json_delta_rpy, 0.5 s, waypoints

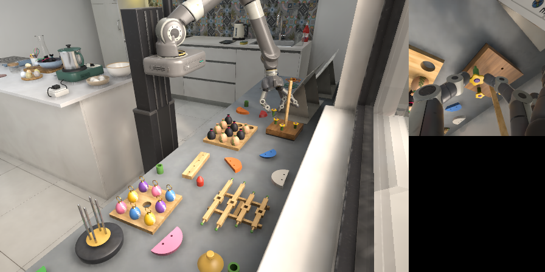R 513 250 907, 21 -18 -96, 86 51 9, 24, tips 0 -25 176, 30 116 163, 0 22 178, -30 115 164. Base. Camera 840 -1044 1451, -45 76 -48, 87 49 -3

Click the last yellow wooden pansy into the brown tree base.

{"arm": {"position": {"x": 49.3, "y": 6.0, "z": -7.8}, "rotation": {"roll": 0.1, "pitch": -0.5, "yaw": 4.6}, "grip": 0.13, "thumb": {"thumb_x": 0.0, "thumb_y": 0.8, "thumb_z": 0.3}, "index": {"index_x": 0.0, "index_y": -0.3, "index_z": 0.2}, "middle": {"middle_x": 0.0, "middle_y": -2.5, "middle_z": -0.8}}, "base": {"forward": -0.1, "left": 0.0, "turn_left": 0.0}}
